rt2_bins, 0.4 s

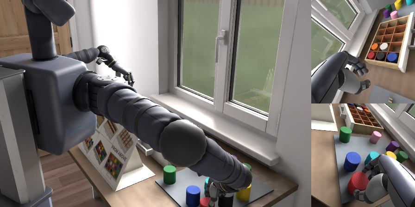R 229 -488 72, -10 24 -97, 90 43 2, 31, tips 15 15 124, 15 78 126, 7 43 75, -10 40 66, -21 39 59. L 654 158 243, 3 -9 -100, -31 95 -9, 16, tips 15 -31 125, 24 -62 125, 7 -63 125, -10 -40 66, -21 -39 60. Camera -529 -745 753, 79 48 -38, 51 -86 -2

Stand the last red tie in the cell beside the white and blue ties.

0 128 128 128 128 128 128 216 129 137 127 129 120 127 128 128 126 128 128 126 128 128 127 128 128 128 128 128 128 213 128 128 128 128 128 128 128 128 128 128 128 128 128 128 128
